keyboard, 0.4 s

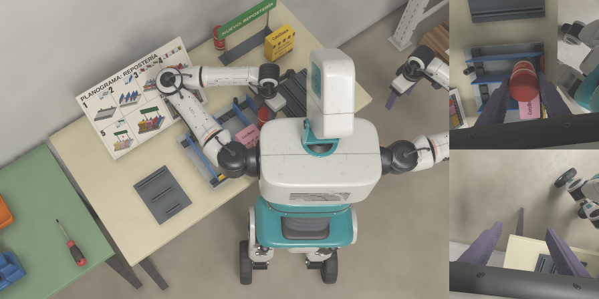R 554 1660 892, 0 100 0, -77 0 -64, 80. L 94 1653 832, 0 100 0, 63 0 -77, 49. Base. Camera 1852, -3 92 39, 100 3 0

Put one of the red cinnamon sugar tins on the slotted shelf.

L> a1 f39 s1 i1 e1 l1 x9
